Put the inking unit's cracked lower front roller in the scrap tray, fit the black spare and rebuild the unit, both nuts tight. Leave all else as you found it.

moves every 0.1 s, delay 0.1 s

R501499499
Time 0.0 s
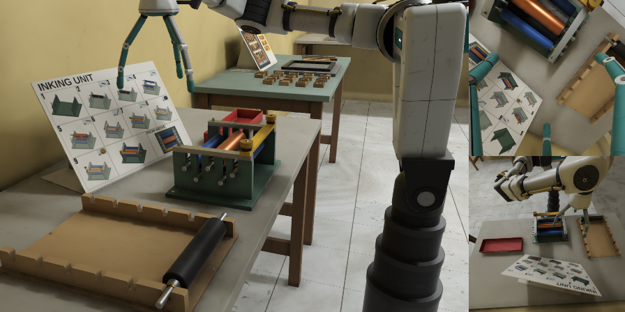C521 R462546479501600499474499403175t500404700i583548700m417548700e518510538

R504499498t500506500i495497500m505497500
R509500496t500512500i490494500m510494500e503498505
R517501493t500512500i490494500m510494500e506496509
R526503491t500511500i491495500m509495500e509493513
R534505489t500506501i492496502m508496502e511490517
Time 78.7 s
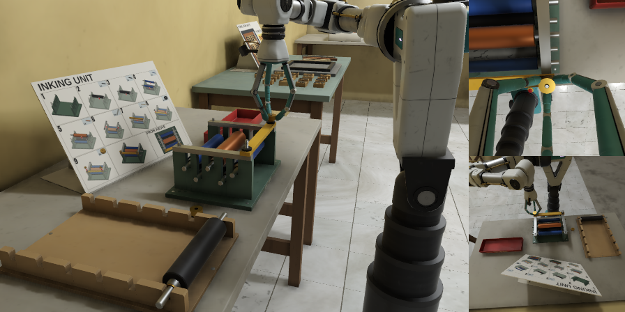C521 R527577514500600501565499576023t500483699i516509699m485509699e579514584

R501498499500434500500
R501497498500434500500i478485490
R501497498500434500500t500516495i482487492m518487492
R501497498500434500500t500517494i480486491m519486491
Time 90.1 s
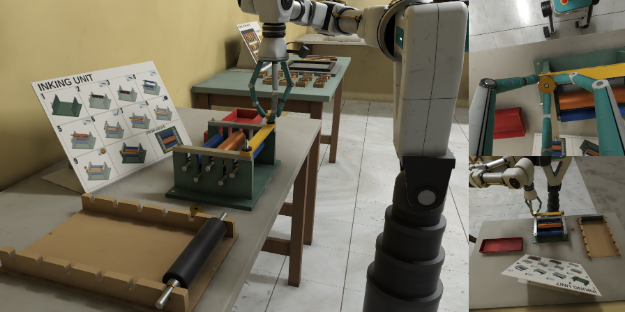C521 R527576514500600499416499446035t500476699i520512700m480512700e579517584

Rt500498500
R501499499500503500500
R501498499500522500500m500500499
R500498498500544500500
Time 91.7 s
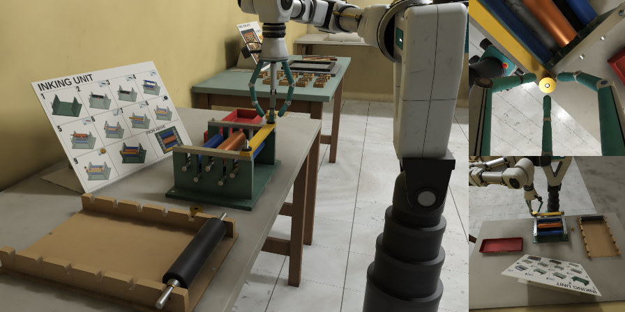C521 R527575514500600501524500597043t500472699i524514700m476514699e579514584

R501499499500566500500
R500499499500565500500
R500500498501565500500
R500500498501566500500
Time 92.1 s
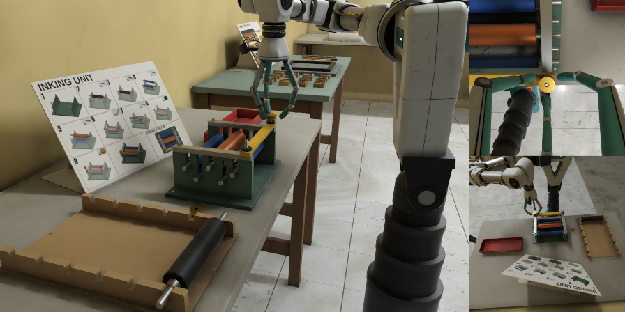C521 R527575514500600500588500548043t500472699i524514700m476514699e579514584

R500499498500566500500e504498501
R501499499500566500500e507496502
R501499500500566500500
R501499499500566500500
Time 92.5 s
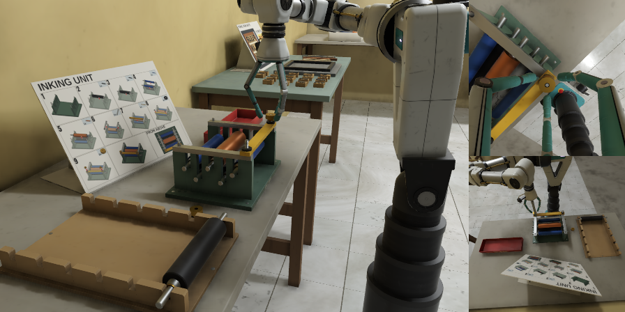C521 R527576514501600500595499468043t500472699i524514700m476514699e580513584

R501499499500566500500
R501499499500565500500
R501499498501565500500e505497502
R501499498501566500500e504496501
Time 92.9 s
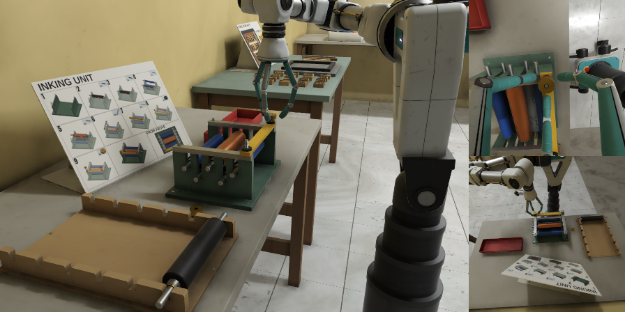C521 R527576514501600500541499409043t500472699i524514700m476514699e580513584

R500499498500566500500e504496500
R501500498500562500500
R501499499500543500500
hold
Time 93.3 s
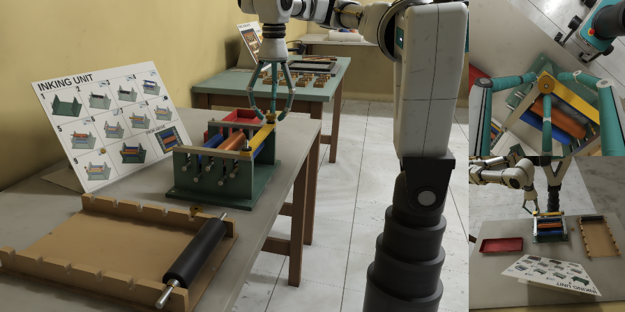C521 R527576514501600499464500407043t500472699i524514700m476514699e580511584

R501499498500506500500
hold
hold
Rt500502500i497498499m501499500
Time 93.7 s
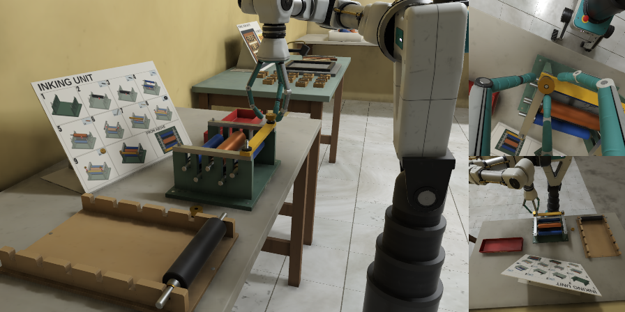C521 R527576514501600499455500411043t500472699i524514700m476514699e580511584

Rt500504500i495497499m503498500
Rt500504501i495497500
Rt500504500m503498500
Rt500505500i497498500m503498500
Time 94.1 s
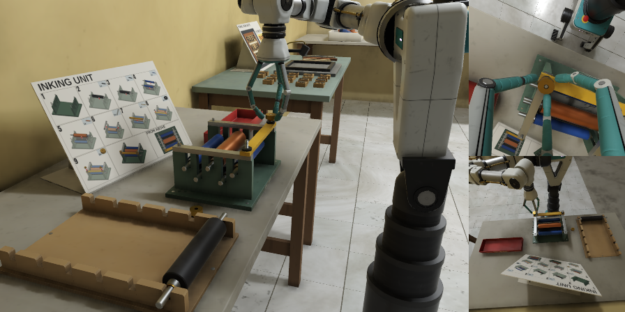C521 R527576514501600499455500411034t500477700i519511700m479512699e580512584

Rt500506500i496497500m503498501
Rt500505500i496497500m503498501
Rt500500499i496498500m504498500
Rt500499500i499500500m505497500
Rt500506498i494497498m506496498
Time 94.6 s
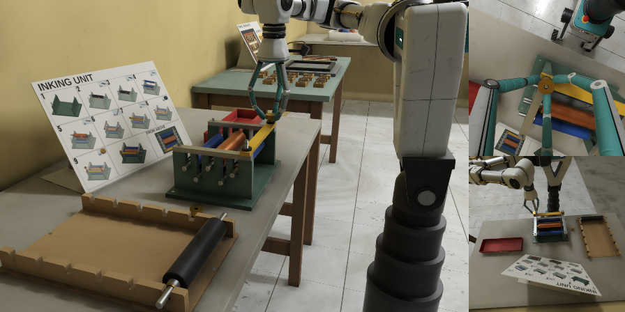C521 R527576514501600499455500411026t500480700i516509700m483510700e580511584

Rt500515496i486492494m514492494
Rt500516495i482490493m518490493
R500498499500496500500
R500498498500477500500m518489493
R500497498500456500500
R500497498500441501500
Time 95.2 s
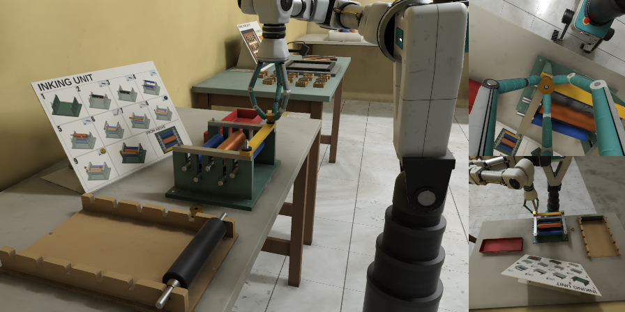C521 R527576514501600499470500405023t500482699i514508699m483510699e580512584

R500497498500436501500t500516495i481490492m520489492e505501501
R500497498500434500500t500518494i478489491m523488491e504500501
R500497497501434500500t500520493i476487490m525486489e502500501
R500497497500434500500e503502501
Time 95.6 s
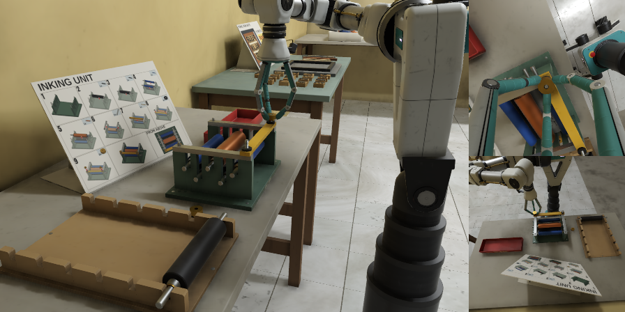C521 R527576514501600500546499411022t500482699i514508699m484510699e579512584

R500497497500434500500i475488490e503503501
R500497497500434500500m524486490e504503501
R501497497500434500500e504503501
R501497497500434500500e506503502
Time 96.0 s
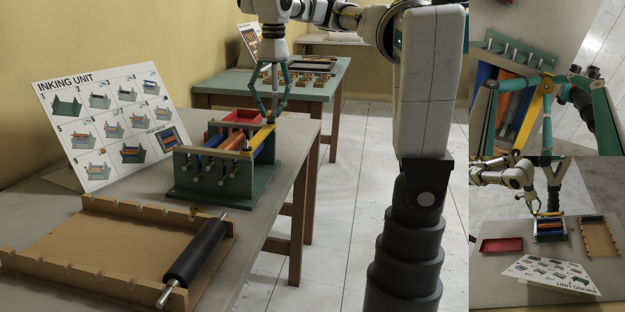C521 R527576515501600501596499474022t500483699i515508699m484510699e579513584

R501497497500434500500e506503502
R501497497500434500500e505503501
R502497497500434500500e505503501
R502497497500434500500e505503501
